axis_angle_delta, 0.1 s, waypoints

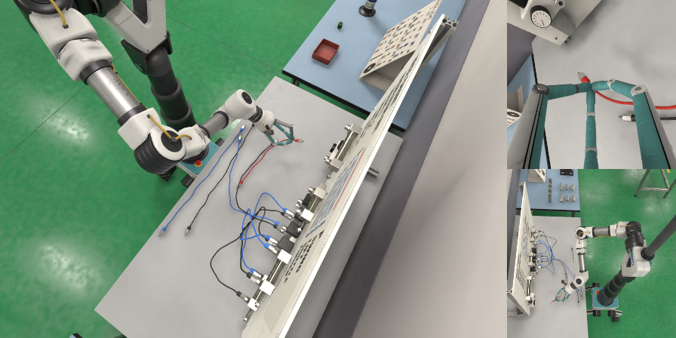R 529 147 84, 62 36 -70, -59 -37 -71, 0, tips 0 -4 197, 5 3 197, -6 2 198. Base. Camera 709 -396 1038, -22 33 -92, 81 59 2

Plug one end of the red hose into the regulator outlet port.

position: 2.0 1.3 1.5; rotation: 0.02 -0.10 -0.99 7.8; gripper: 1.6; thumb: 0.0 1.3 -0.5; index: -2.0 -1.2 -1.0; middle: 2.0 -1.0 -1.0
base: 0.0 0.1 0.0
